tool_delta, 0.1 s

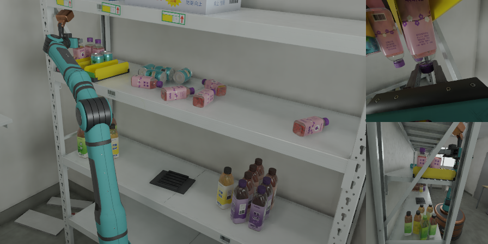R -542 384 1903, 24 7 97, -97 3 24, 30. Base. Camera 1043, 2 40 92, 100 -5 0

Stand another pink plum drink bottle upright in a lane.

R500489526500507503471 B500500500
